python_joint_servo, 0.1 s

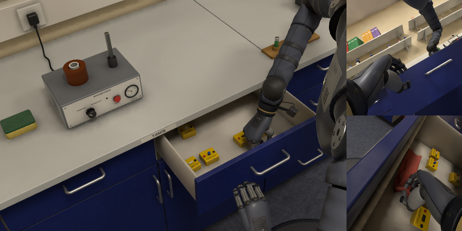R joints 26 63 -87 118 29 -34 33, 249 -191 8, -28 -3 -96, 69 69 -22, 0, tips 17 39 106, 19 55 107, 6 45 63, -10 43 56, -22 42 51. L joints 11 50 -85 93 29 61 -6, 268 66 114, 40 -85 -34, -14 31 -94, 32, tips 15 -23 124, 21 -70 125, 4 -70 125, -12 -70 122, -27 -72 109. Torso joints 714. Camera 231 787 1093, 23 -69 -69, -97 -25 -7
right.servo_j([0.456, 1.104, -1.524, 2.060, 0.500, -0.600, 0.581])
right.gripper.move(0.000)
right.move_thumb(0.017, 0.039, 0.106)
right.move_index(0.019, 0.055, 0.107)
right.move_middle(0.006, 0.045, 0.063)
right.move_ring(-0.010, 0.043, 0.056)
right.move_little(-0.022, 0.042, 0.051)
left.servo_j([0.201, 0.879, -1.489, 1.630, 0.500, 1.073, -0.098])
left.gripper.move(0.032)
left.move_thumb(0.015, -0.023, 0.124)
left.move_index(0.021, -0.070, 0.125)
left.move_middle(0.004, -0.070, 0.125)
left.move_ring(-0.012, -0.070, 0.122)
left.move_little(-0.027, -0.072, 0.109)
torso.move(0.714)

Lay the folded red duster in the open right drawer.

right.servo_j([0.457, 1.104, -1.524, 2.060, 0.501, -0.601, 0.580])
right.move_thumb(0.018, 0.037, 0.105)
right.move_index(0.018, 0.057, 0.107)
right.move_middle(0.006, 0.044, 0.068)
right.move_ring(-0.010, 0.042, 0.058)
right.move_little(-0.022, 0.041, 0.053)
left.gripper.move(0.031)
